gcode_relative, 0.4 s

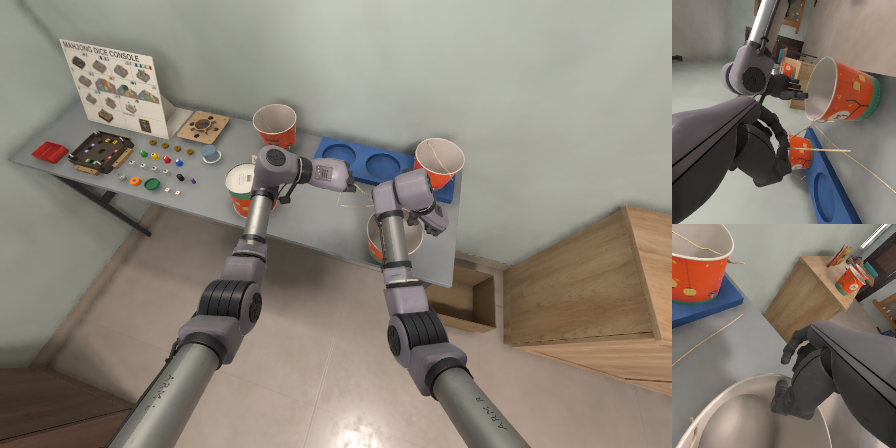R 578 -255 922, -1 13 -99, 0 -99 -13, 12, tips 15 27 108, 23 65 109, 5 44 79, -11 40 66, -27 38 59. L 661 -31 1020, 52 -46 -72, 43 87 -25, 0, tips 15 -42 109, 21 -49 110, 5 -45 62, -12 -43 56, -28 -40 51. Base. Head 0 62. Camera 224 0 1596, 47 0 -88, 0 -100 0

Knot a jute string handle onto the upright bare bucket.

T1 G91 G1 X0.6 Y0.6 Z48.8 A0.0 B-0.3 C19.9 S13.0
T1 M100 (middle) 0.0 0.1 -2.5
